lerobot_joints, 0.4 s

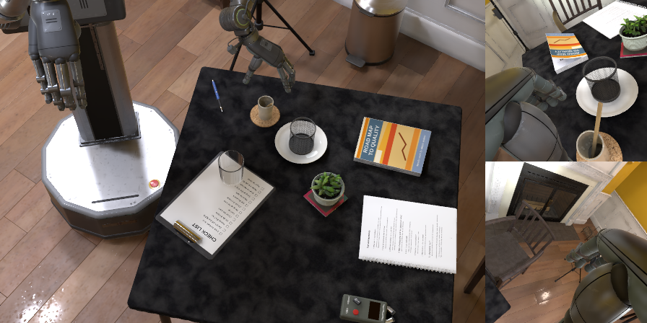R joints 117 1 40 11 -115 32, 703 102 1561, 0 0 -100, 100 0 0, 114, tips 18 -13 147, 25 124 148, 5 125 149, -15 125 145, -33 123 122. L joints -42 69 139 10 -77 115, 268 586 907, 16 -6 -98, -38 -93 0, 114, tips 18 13 147, 25 -124 148, 5 -125 149, -15 -125 144, -33 -123 123. Torso joints 812. Camera 1628 283 2614, -53 9 -84, 17 99 -1
{"right_j1.pos": 117.2, "right_j2.pos": 0.8, "right_j3.pos": 40.1, "right_j4.pos": 11.1, "right_j5.pos": -115.3, "right_j6.pos": 31.7, "right_grip.pos": 100, "right_thumb_x.pos": 17.7, "right_thumb_y.pos": -12.6, "right_thumb_z.pos": 147.0, "right_index_x.pos": 25.1, "right_index_y.pos": 124.1, "right_index_z.pos": 148.4, "right_middle_x.pos": 4.7, "right_middle_y.pos": 124.6, "right_middle_z.pos": 149.1, "right_ring_x.pos": -14.9, "right_ring_y.pos": 125.1, "right_ring_z.pos": 144.7, "right_little_x.pos": -33.4, "right_little_y.pos": 122.9, "right_little_z.pos": 122.4, "left_j1.pos": -42.2, "left_j2.pos": 68.6, "left_j3.pos": 138.9, "left_j4.pos": 10.2, "left_j5.pos": -77.2, "left_j6.pos": 114.8, "left_grip.pos": 100, "left_thumb_x.pos": 17.6, "left_thumb_y.pos": 13.0, "left_thumb_z.pos": 146.9, "left_index_x.pos": 25.4, "left_index_y.pos": -124.3, "left_index_z.pos": 148.3, "left_middle_x.pos": 5.0, "left_middle_y.pos": -124.9, "left_middle_z.pos": 149.4, "left_ring_x.pos": -15.0, "left_ring_y.pos": -125.3, "left_ring_z.pos": 144.4, "left_little_x.pos": -33.3, "left_little_y.pos": -122.6, "left_little_z.pos": 122.6, "t1.pos": 812.3}

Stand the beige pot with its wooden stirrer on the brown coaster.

{"right_j1.pos": 119.1, "right_j2.pos": 1.2, "right_j3.pos": 37.0, "right_j4.pos": 11.6, "right_j5.pos": -113.9, "right_j6.pos": 31.5, "right_grip.pos": 100, "right_thumb_x.pos": 17.7, "right_thumb_y.pos": -12.6, "right_thumb_z.pos": 147.0, "right_index_x.pos": 25.1, "right_index_y.pos": 124.1, "right_index_z.pos": 148.4, "right_middle_x.pos": 4.7, "right_middle_y.pos": 124.6, "right_middle_z.pos": 149.1, "right_ring_x.pos": -14.9, "right_ring_y.pos": 125.1, "right_ring_z.pos": 144.7, "right_little_x.pos": -33.4, "right_little_y.pos": 122.9, "right_little_z.pos": 122.4, "left_j1.pos": -42.8, "left_j2.pos": 71.0, "left_j3.pos": 139.8, "left_j4.pos": 10.9, "left_j5.pos": -77.3, "left_j6.pos": 117.1, "left_grip.pos": 100, "left_thumb_x.pos": 17.7, "left_thumb_y.pos": 13.3, "left_thumb_z.pos": 147.4, "left_index_x.pos": 25.3, "left_index_y.pos": -124.5, "left_index_z.pos": 148.7, "left_middle_x.pos": 5.2, "left_middle_y.pos": -125.1, "left_middle_z.pos": 149.3, "left_ring_x.pos": -14.9, "left_ring_y.pos": -124.8, "left_ring_z.pos": 144.2, "left_little_x.pos": -33.0, "left_little_y.pos": -123.4, "left_little_z.pos": 121.8, "t1.pos": 851.1}
